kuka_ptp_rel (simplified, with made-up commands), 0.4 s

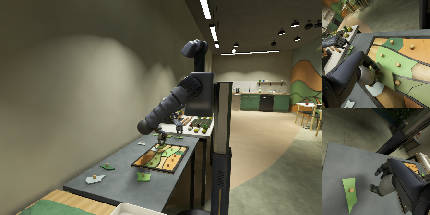R joints 47 75 -86 86 108 -80 -144, 293 -450 875, 0 1 -100, -83 56 0, 18, tips 15 24 124, 15 70 125, 7 44 74, -10 40 66, -21 39 59. L joints 46 14 -82 91 75 -64 -60, 341 -82 878, 7 0 -100, 59 80 4, 3, tips 15 -33 124, 16 -57 126, 7 -45 65, -10 -42 57, -22 -41 52. Torso joints 833. Base. Camera -122 1165 1354, 35 -93 -14, -94 -35 0

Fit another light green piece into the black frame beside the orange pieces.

R: PTP_REL {A1 1.78, A2 -4.19, A3 -1.73, A4 -11.65, A5 -5.22, A6 -5.12, A7 -15.75}
R: GRIP(18.6)
L: PTP_REL {A1 -1.09, A2 -6.40, A3 -0.98, A4 -8.86, A5 -2.93, A6 3.46, A7 -2.63}
L: GRIP(0.2)
SET_torso({t1 0.8})
